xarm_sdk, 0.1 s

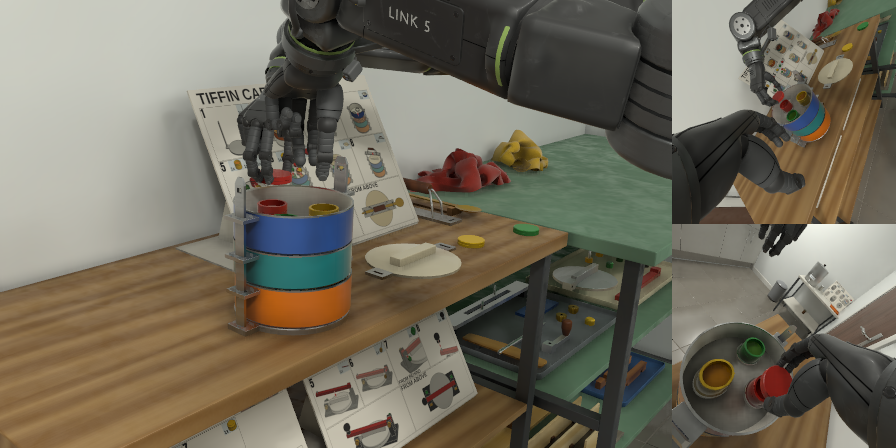R 637 11 186, -2 3 -100, 31 95 2, 40, tips 12 11 105, 20 63 105, 5 64 105, -8 35 48, -18 35 44. L 531 233 254, 0 0 -100, -48 88 0, 46, tips 13 -10 105, 20 -69 105, 6 -69 105, -8 -34 56, -18 -33 50. Base. Camera 366 941 414, 19 -94 -29, -98 -21 3
right.set_servo_cartesian([636.7, 11.2, 185.6, 179.0, -1.7, 161.8])
right.set_gripper_position(419)
right.move_thumb(12.5, 11.0, 104.5)
right.move_index(20.3, 62.6, 105.2)
right.move_middle(5.1, 63.9, 105.0)
right.move_ring(-8.4, 34.9, 47.8)
right.move_little(-18.1, 34.6, 43.6)
left.set_servo_cartesian([531.3, 233.5, 253.8, 179.7, 0.0, -151.3])
left.set_gripper_position(486)
left.move_thumb(12.6, -10.1, 104.5)
left.move_index(20.1, -68.6, 105.3)
left.move_middle(5.7, -68.8, 105.1)
left.move_ring(-8.4, -34.2, 55.6)
left.move_little(-17.6, -33.0, 50.2)
base.move(0.0, 0.0, 0.0)

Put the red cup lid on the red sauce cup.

right.set_servo_cartesian([639.0, 20.2, 166.6, 178.8, -1.5, 161.7])
right.set_gripper_position(262)
right.move_thumb(14.0, 33.3, 100.4)
right.move_index(18.9, 52.6, 103.3)
right.move_middle(5.1, 53.1, 102.2)
right.move_ring(-8.4, 34.5, 48.3)
right.move_little(-17.6, 33.9, 44.2)
left.set_servo_cartesian([531.4, 233.0, 253.9, 179.7, 0.0, -151.3])
left.move_thumb(12.5, -10.3, 104.5)
left.move_index(20.1, -68.8, 105.3)
left.move_little(-17.4, -33.1, 50.3)
base.move(0.0, -0.1, 0.0)
